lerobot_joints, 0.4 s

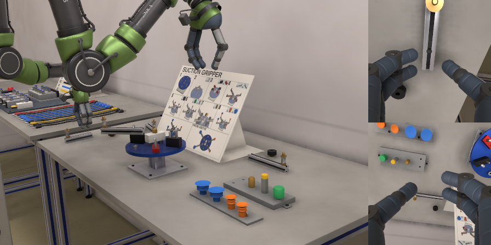R joints 10 4 132 -38 -111 -137, 426 -345 347, 0 0 -100, -26 96 0, 30, tips 0 -24 146, 12 23 147, -12 23 147. L joints 21 -12 98 -39 -76 -101, 357 396 64, 0 0 -100, -6 100 0, 30, tips 0 24 146, 12 -23 147, -12 -23 147. Torso joints 833. Base. Camera -269 -1278 490, 53 81 -25, 83 -56 -5
{"right_j1.pos": 9.8, "right_j2.pos": 3.8, "right_j3.pos": 131.6, "right_j4.pos": -38.5, "right_j5.pos": -110.7, "right_j6.pos": -137.1, "right_grip.pos": 24, "right_thumb_x.pos": 0.0, "right_thumb_y.pos": -24.2, "right_thumb_z.pos": 145.5, "right_index_x.pos": 11.5, "right_index_y.pos": 22.7, "right_index_z.pos": 146.7, "right_middle_x.pos": -11.5, "right_middle_y.pos": 22.6, "right_middle_z.pos": 146.7, "left_j1.pos": 20.6, "left_j2.pos": -11.8, "left_j3.pos": 97.7, "left_j4.pos": -39.0, "left_j5.pos": -75.8, "left_j6.pos": -100.7, "left_grip.pos": 24, "left_thumb_x.pos": 0.0, "left_thumb_y.pos": 24.2, "left_thumb_z.pos": 145.7, "left_index_x.pos": 11.5, "left_index_y.pos": -22.5, "left_index_z.pos": 146.8, "left_middle_x.pos": -11.5, "left_middle_y.pos": -22.7, "left_middle_z.pos": 147.1, "t1.pos": 833.1, "forward.pos": 0.0, "left.pos": 0.0, "turn_left.pos": 0.0}

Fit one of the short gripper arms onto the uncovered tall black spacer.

{"right_j1.pos": 9.8, "right_j2.pos": 3.8, "right_j3.pos": 131.6, "right_j4.pos": -38.5, "right_j5.pos": -110.7, "right_j6.pos": -137.1, "right_grip.pos": 24, "right_thumb_x.pos": 0.0, "right_thumb_y.pos": -24.3, "right_thumb_z.pos": 145.5, "right_index_x.pos": 11.5, "right_index_y.pos": 22.8, "right_index_z.pos": 146.6, "right_middle_x.pos": -11.5, "right_middle_y.pos": 22.7, "right_middle_z.pos": 146.7, "left_j1.pos": 20.4, "left_j2.pos": -11.7, "left_j3.pos": 96.2, "left_j4.pos": -39.5, "left_j5.pos": -74.8, "left_j6.pos": -99.6, "left_grip.pos": 24, "left_thumb_x.pos": 0.0, "left_thumb_y.pos": 24.1, "left_thumb_z.pos": 145.8, "left_index_x.pos": 11.5, "left_index_y.pos": -22.5, "left_index_z.pos": 146.9, "left_middle_x.pos": -11.5, "left_middle_y.pos": -22.7, "left_middle_z.pos": 147.1, "t1.pos": 833.0, "forward.pos": -0.1, "left.pos": -0.1, "turn_left.pos": 0.0}
